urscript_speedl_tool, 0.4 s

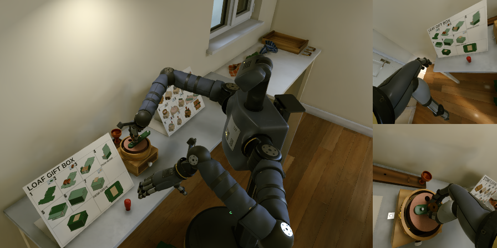R -197 992 1149, 0 100 0, -42 0 91, 21, tips 17 27 125, 24 62 126, 6 64 125, -10 42 56, -22 42 51. L -25 818 662, 0 100 0, 100 0 -1, 96, tips 15 28 114, 21 -121 114, 4 -122 115, -13 -122 112, -29 -118 91. Base. Camera 1954, 4 61 79, 100 -7 0

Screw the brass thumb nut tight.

speedl(in_tool([-0.002, 0.002, 0.001, -0.01, 0.01, 0.01]), a=5) # right
rq_move(240) # right
set_thumb([0.000, 0.000, 0.000]) # right
set_index([0.000, 0.000, 0.000]) # right
set_middle([0.000, 0.000, 0.000]) # right
set_ring([0.000, 0.000, 0.000]) # right
set_little([0.000, 0.000, 0.000]) # right
speedl(in_tool([0.000, 0.000, 0.000, 0.00, 0.00, 0.00]), a=5) # left
rq_move(0) # left
set_thumb([0.000, 0.000, 0.000]) # left
set_index([0.000, 0.000, 0.000]) # left
set_middle([0.000, 0.000, 0.000]) # left
set_ring([0.000, 0.000, 0.000]) # left
set_little([0.000, 0.000, 0.000]) # left
set_base([0.000, 0.000, 0.000])
